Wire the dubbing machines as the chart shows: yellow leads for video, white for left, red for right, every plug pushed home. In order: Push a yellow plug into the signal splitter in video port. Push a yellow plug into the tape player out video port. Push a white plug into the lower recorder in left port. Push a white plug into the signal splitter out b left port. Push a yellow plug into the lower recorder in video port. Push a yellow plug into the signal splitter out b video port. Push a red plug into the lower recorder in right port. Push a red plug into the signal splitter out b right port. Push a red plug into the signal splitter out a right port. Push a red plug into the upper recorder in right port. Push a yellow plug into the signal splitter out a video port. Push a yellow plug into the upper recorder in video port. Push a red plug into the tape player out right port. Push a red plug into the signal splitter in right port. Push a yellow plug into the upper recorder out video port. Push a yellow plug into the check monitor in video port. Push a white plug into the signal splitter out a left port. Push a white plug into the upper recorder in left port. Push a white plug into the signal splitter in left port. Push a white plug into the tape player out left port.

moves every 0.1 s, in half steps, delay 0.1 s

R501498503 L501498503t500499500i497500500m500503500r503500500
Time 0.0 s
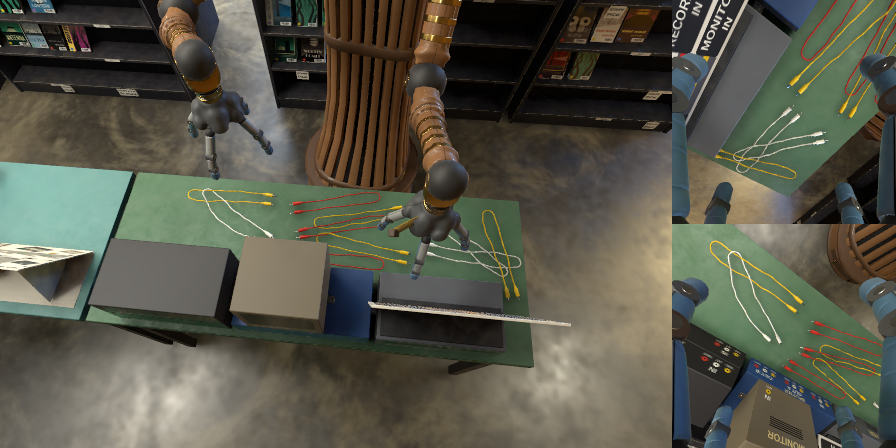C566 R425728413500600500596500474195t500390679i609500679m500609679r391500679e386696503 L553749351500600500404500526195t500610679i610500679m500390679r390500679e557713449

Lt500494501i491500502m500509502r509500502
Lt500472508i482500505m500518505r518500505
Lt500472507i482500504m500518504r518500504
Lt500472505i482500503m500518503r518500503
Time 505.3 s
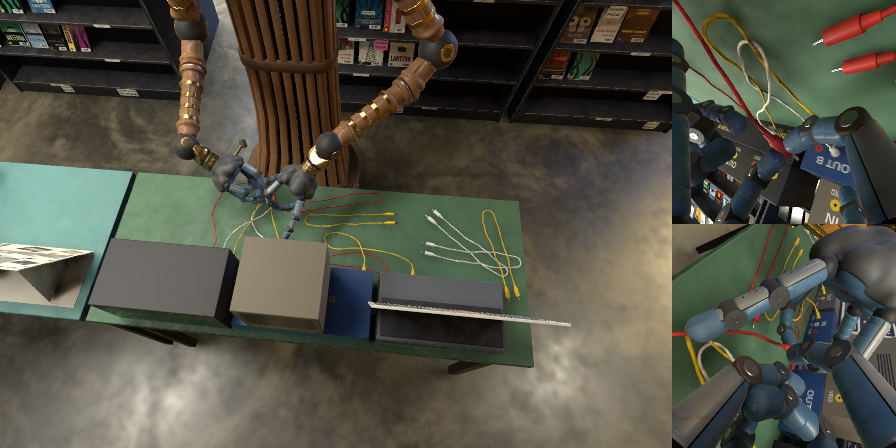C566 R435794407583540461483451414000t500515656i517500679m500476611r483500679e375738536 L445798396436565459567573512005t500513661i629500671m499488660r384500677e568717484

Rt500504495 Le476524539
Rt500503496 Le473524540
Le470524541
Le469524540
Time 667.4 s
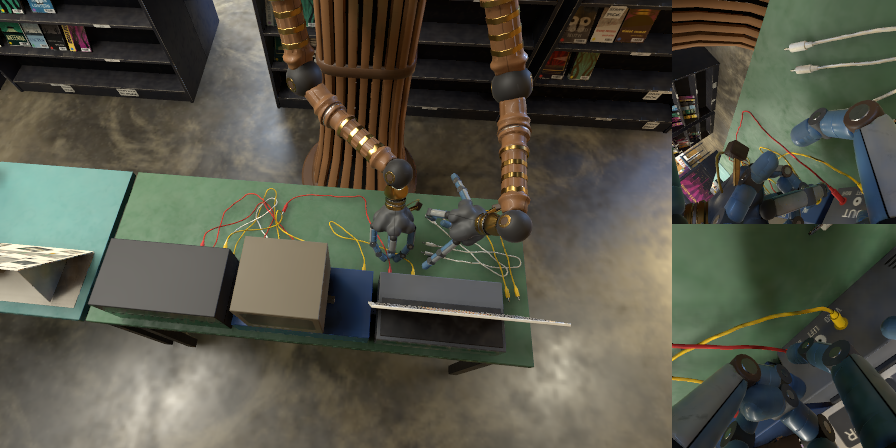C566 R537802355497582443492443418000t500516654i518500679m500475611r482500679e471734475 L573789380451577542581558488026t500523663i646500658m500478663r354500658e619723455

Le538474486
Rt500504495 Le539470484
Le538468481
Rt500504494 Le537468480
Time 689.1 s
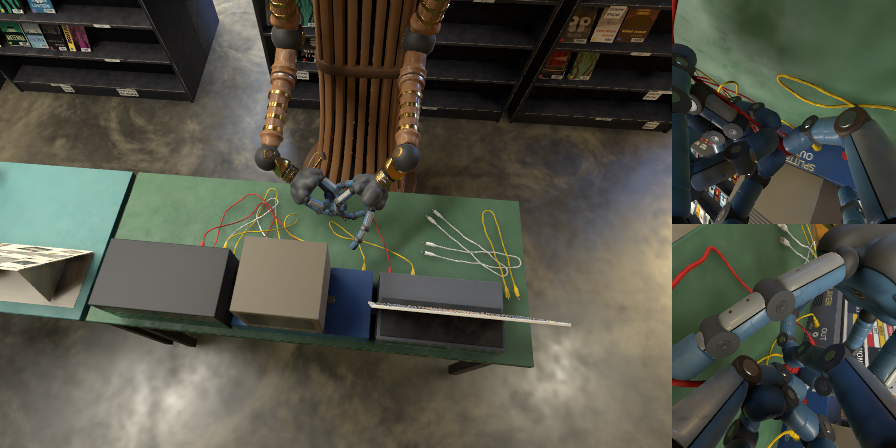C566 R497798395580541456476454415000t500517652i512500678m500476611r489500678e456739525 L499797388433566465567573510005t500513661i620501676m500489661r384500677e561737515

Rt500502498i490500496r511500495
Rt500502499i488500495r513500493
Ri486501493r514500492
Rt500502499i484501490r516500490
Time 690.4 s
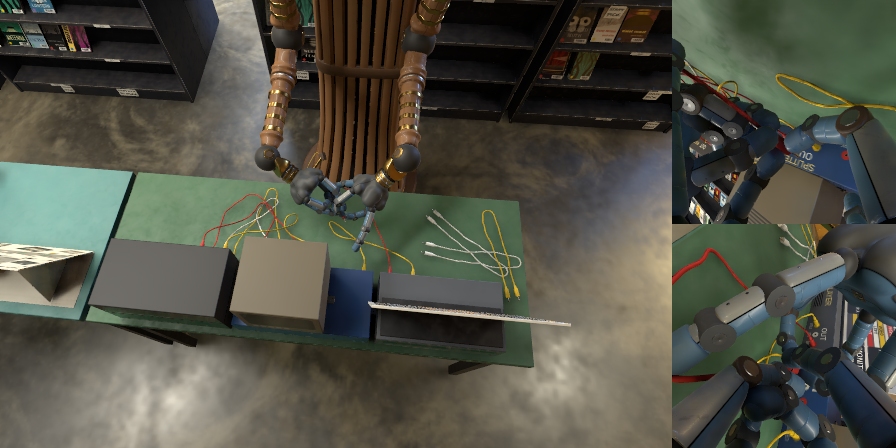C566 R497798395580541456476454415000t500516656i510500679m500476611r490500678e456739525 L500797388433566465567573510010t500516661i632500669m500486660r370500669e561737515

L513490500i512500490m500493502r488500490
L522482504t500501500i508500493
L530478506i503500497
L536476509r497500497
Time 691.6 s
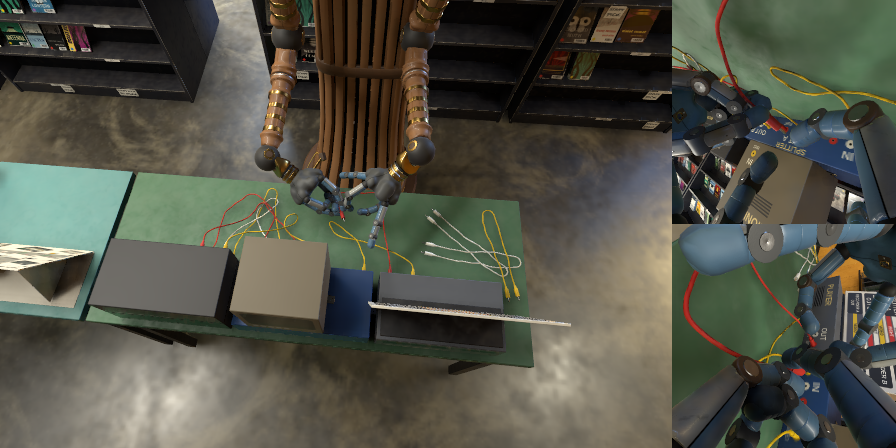C566 R497798395580541456476454415000t500515656i510500679m500476611r490500678e456739525 L509791389433566465567573510026t500522663i646500657m500477663r363500665e560737518

R504496502502506514500 L520492505506508496500
R504494500503508521500 L531488504509512496500r495500496
R506494496503510526500 L539486506511518496500r495500496
R506494492502512528500 L542486505513520496500
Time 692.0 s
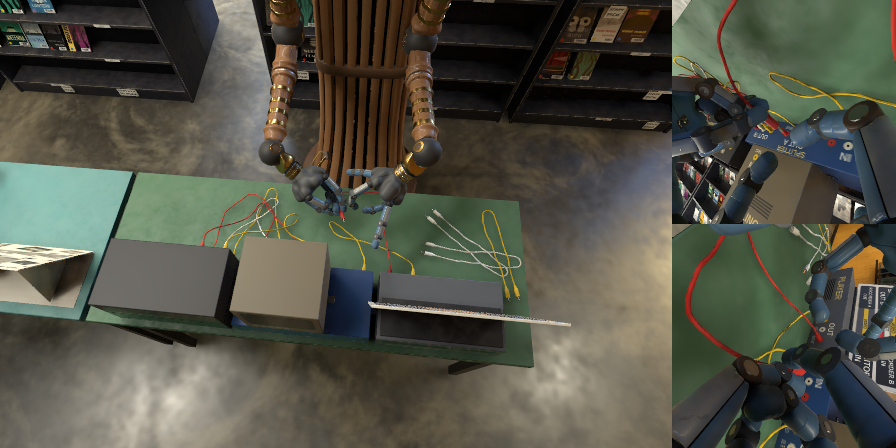C566 R498797394572550453478452415000t500516656i510500679m500476611r490500678e456738528 L514789390433569473570571508026t500522663i646500657m500477663r357500660e562737515

R506494487502512528500 L542488501514522494500
R506496483504514529500 L538490499514522494500r498500498
R507496481504514529500 L535492497514522494500
R508494479503512530500 L530494497514522494500
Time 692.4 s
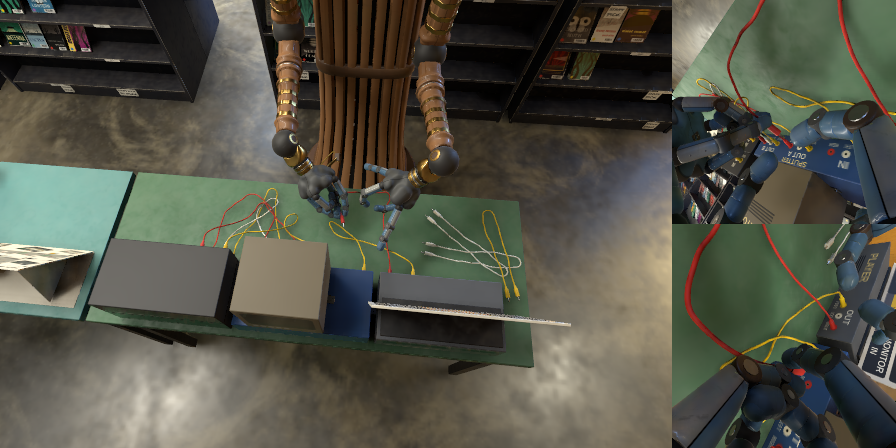C566 R498797391555565448480450416000t500516655i510500679m500476611r490500678e457738531 L522787391433574491574567504026t500522663i646500657m500477663r356500659e569739504

R507496477503512530500 L527496496514522494500
R505498476504514529500 L524498492514520494500
R504500473504514529500 L523498489514520494500
R505508467503512530500 L521500488514522494500
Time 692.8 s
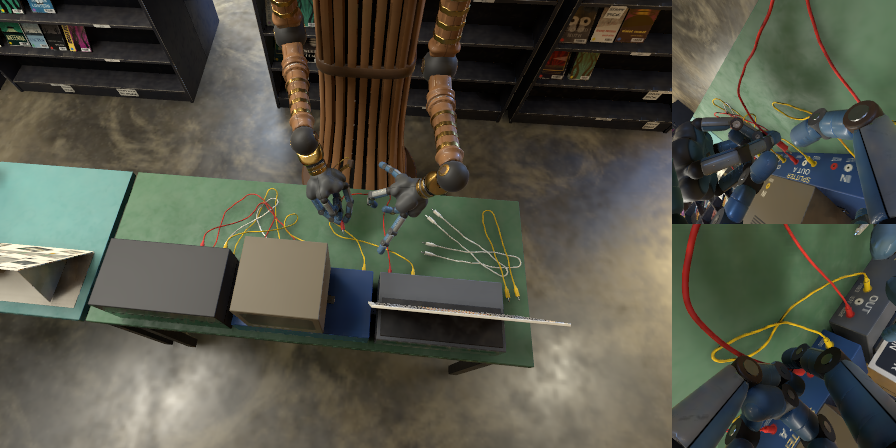C566 R499797385534576446484448416000t500515656i510500679m500476611r490500678e458738527 L528787390437577509577564499026t500522663i646500657m500477663r356500659e576739490

R505520458503512530500 L520500487514522494500
R505528449504512529500 L516502486514520494500
R507532441504512529500 L514504485514520494500
R505532440502512528500 L512504486513518493500
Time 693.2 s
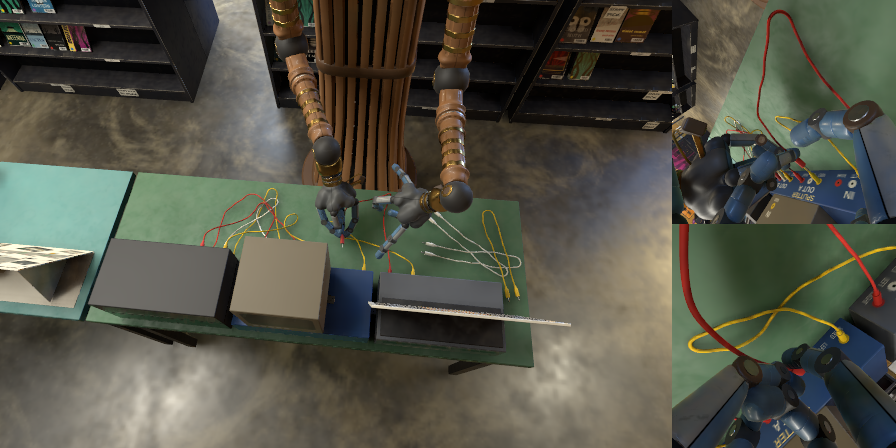C566 R499803374512583445488446416000t500516656i510500679m500476611r490500678e459740515 L533788388443578527579560494026t500522663i646500657m500477663r356500659e582737475

R502526443503512526500 L507502486510516494500
R500518451502508519500 L504502488509514496500
R496510458500504509500 L502502492506510496500
R494506472 L500500496504506497500
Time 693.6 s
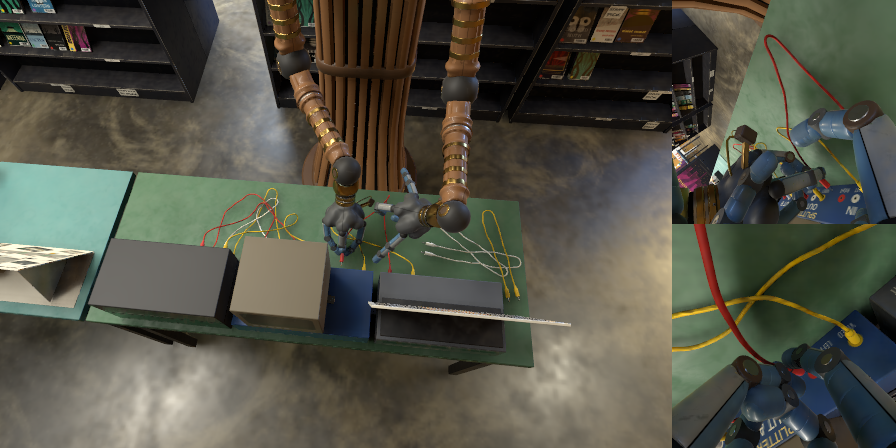C566 R500808362494584446491446417000t500516655i510500679m500476611r490500678e462739497 L535789385450577540581558489026t500522663i646500657m500477663r356500659e586733461

R496500489 L498498499
hold
hold
R499500502
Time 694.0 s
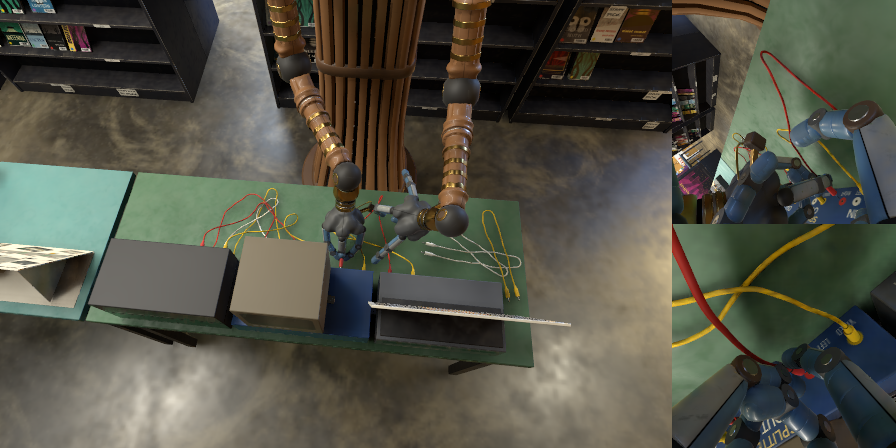C566 R499809359494584446491446417000t500516656i510500679m500476611r490500678e462738492 L534789384451577542581558488026t500522663i646500657m500477663r356500659e586732458

hold
hold
R497500501 L497500501
L496500503
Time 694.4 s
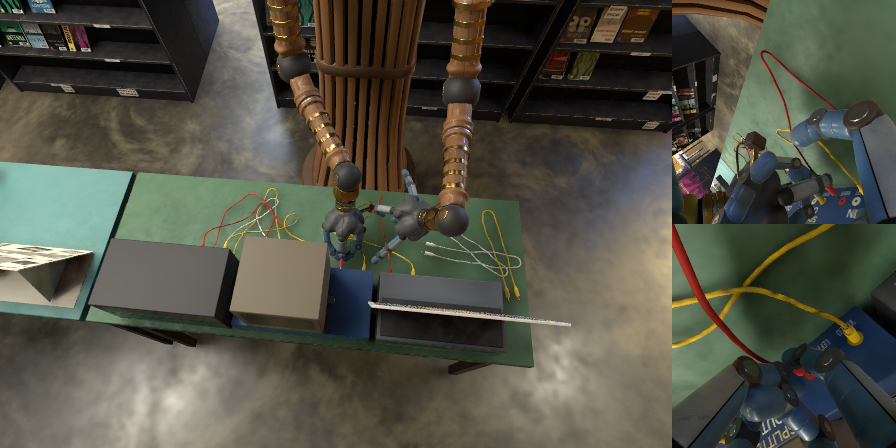C566 R499809359494584446491446417000t500515656i510500679m500476611r490500678e462738492 L534789384451577541581558488026t500522663i646500657m500477663r356500659e586732458

hold
hold
hold
R500496500
R504494497
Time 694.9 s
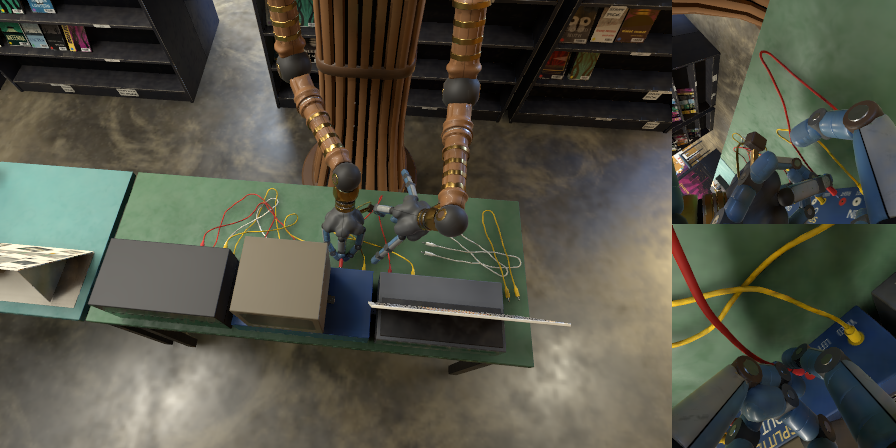C566 R499809359494584446491446417000t500516655i510500679m500476611r490500678e462738492 L534789384451577541581558488026t500522663i646500657m500477663r356500659e586732458

R504496497
R500498496
R498498495
R498498495
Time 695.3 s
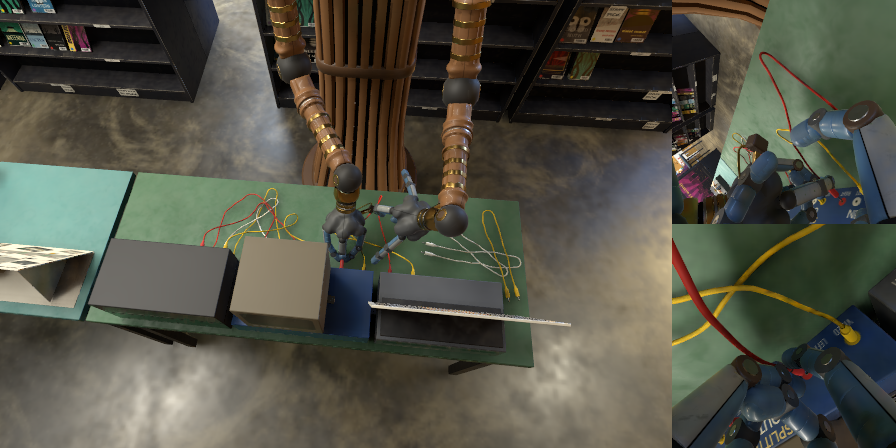C566 R499809357494584446491446417000t500516655i510500679m500476611r490500678e462738491 L534789384451577541581558488026t500522663i646500657m500477663r356500659e586732458

R497498496
R497496496
hold
hold
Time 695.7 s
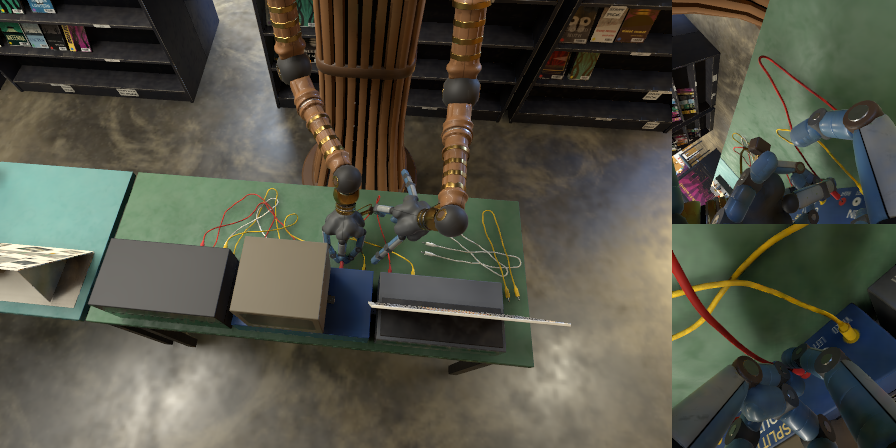C566 R499808356494584446491446417000t500515656i510500679m500476611r490500678e463738490 L534789384451577541581558488026t500522663i646500657m500477663r356500659e586732458

hold
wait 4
R499498497
R499496493
R497496492
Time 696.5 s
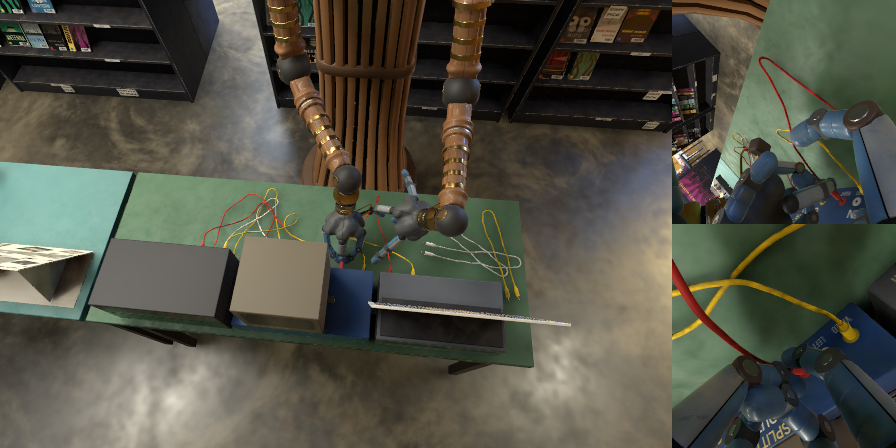C566 R499808356494584446491446417000t500516655i510499679m500476611r490499678e463738490 L534789384451577541581558488026t500522663i646500657m500477663r356500659e586732458

R496498491
R496498489
R498496490
R496496489
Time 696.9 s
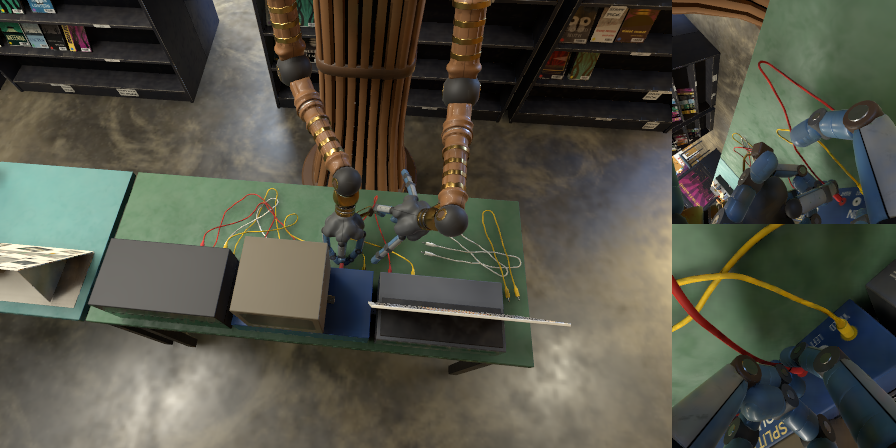C566 R499808354494584446491446416000t500516656i510497679m500476611r490498678e463738488 L534789384451577541581558488026t500522663i646500657m500477663r356500659e586732458

R497496487
R496496485
R496494485
R495494484
